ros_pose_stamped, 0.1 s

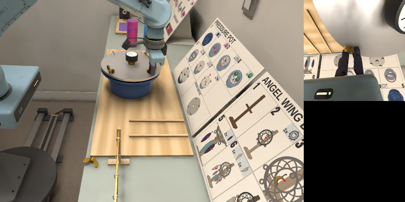R 656 -10 135, 1 0 -100, -13 99 0, 13. Base. Camera 565 -737 549, 11 79 -60, 99 -8 8
pose: {position: {x: 0.6564, y: -0.0100, z: 0.1353}, orientation: {x: -0.063, y: 0.998, z: 0.001, w: 0.003}}
gripper: {position: 0.0135}
base: {forward: 0.0000, left: 0.0000, turn_left: 0.000}

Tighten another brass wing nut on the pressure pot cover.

pose: {position: {x: 0.6555, y: -0.0110, z: 0.1362}, orientation: {x: 0.017, y: 1.000, z: 0.001, w: -0.001}}
gripper: {position: 0.0000}
base: {forward: 0.0000, left: 0.0001, turn_left: 0.000}
